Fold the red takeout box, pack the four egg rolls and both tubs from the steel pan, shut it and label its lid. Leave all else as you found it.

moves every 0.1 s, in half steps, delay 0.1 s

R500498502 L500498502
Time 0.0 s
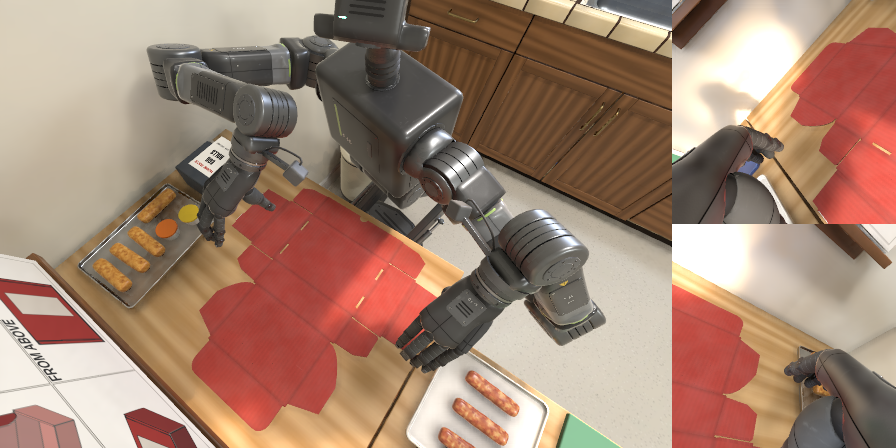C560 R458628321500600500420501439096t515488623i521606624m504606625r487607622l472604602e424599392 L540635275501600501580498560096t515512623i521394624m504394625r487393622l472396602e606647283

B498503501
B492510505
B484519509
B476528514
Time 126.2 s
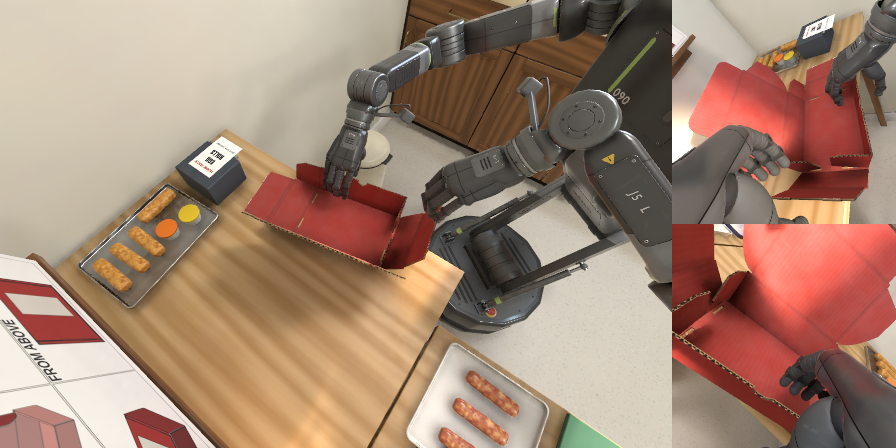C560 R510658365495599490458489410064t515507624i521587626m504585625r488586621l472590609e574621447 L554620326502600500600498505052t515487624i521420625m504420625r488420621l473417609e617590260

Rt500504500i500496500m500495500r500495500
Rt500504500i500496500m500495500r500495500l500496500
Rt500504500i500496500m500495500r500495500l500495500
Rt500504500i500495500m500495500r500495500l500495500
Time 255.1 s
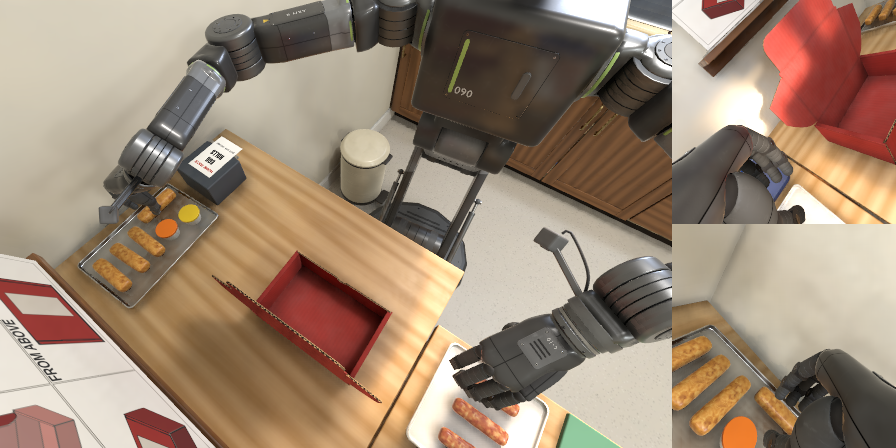C560 R399639338490599503406490534033t515523624i521570626m504570625r488571621l472573609e452595404 L552627261485599494590516540032t515477624i521430625m504429625r488429622l472427610e658595287

R486498559500508500500 L462498513500510500500 B500500522
R484498562500510500500 L459498511500510500500 B500500523
R485496564500510500500 L457498511500510500500 B500500523
R485496566500510500500 L458498513500510500500 B500500524
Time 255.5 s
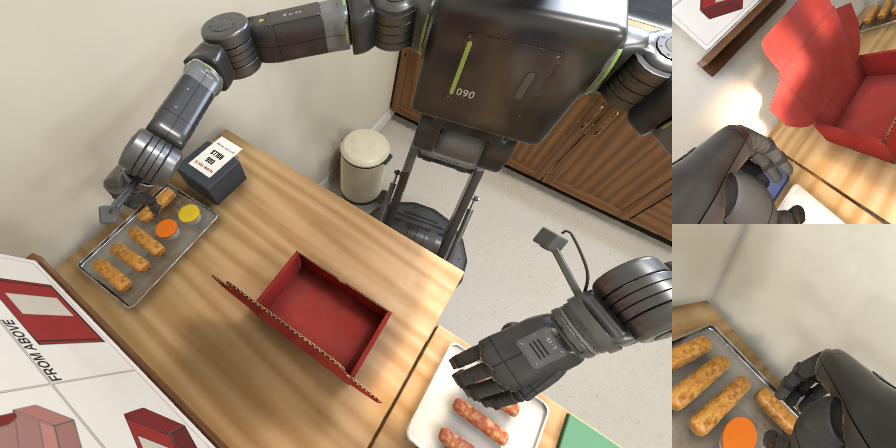C560 R399639338490599503406490534033t515523624i521570626m504570625r488571621l472573609e450594405 L552627261486599494590515540032t515477624i521430625m504429625r488429622l472427610e657596290

R485498566500510500500 L458498513498510502500 B500500524
R485496566500510500500 L458498513498510502500 B500500524
R485496567500510500500 L456498514500510500500e458496489 B500500524
R485496567500510500500 L456496514500510500500e459492489 B500500525
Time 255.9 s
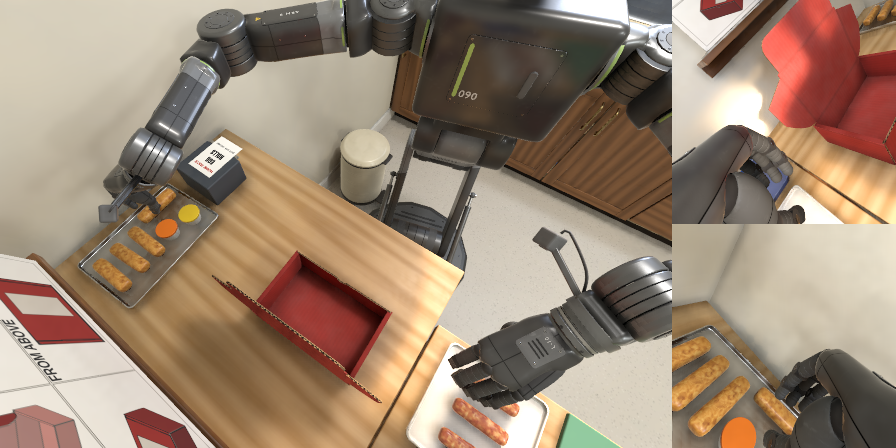C560 R399639338490599503406490534033t515523624i521570626m504570625r488571621l472573609e449593405 L552627261486599494590516540032t515477624i521430625m504429625r488429622l472427610e656597292

R483498568500510500500 L456496514500510500500 B500500525
R483496566500512500500 L458498513500510500500 B500500525
R483496568500512500500 L455498512500510502500 B500500525
R485496567500510500500 L456498514498510502500 B500500525
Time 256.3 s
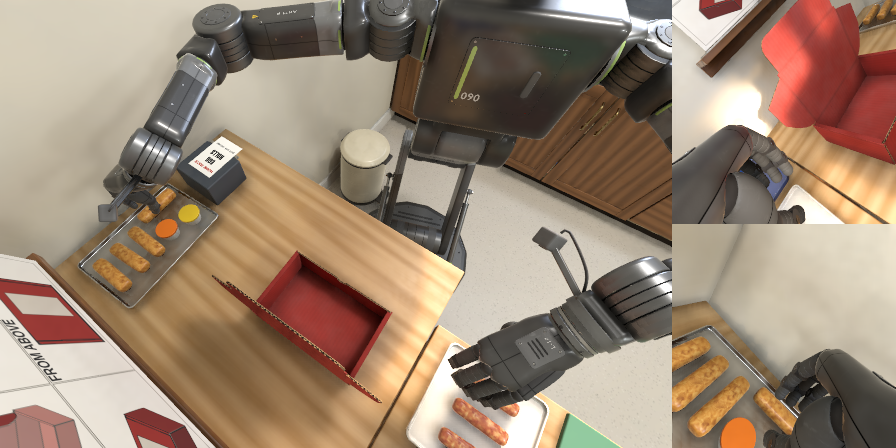C560 R399639338490600503407490534033t515523624i521570626m504570625r488571621l472573609e447591406 L552627261486599494590515540032t515477624i521430625m504429625r488429622l472427610e655596295

R485496566500510500500 L458498513498510500500 B500500524
R485496564500510500500 L460498513500508500500 B500500523
R487498563502510500500 L458498513500508500500 B500500523
R486496561502508500500 L460498513500510500500 B500500522
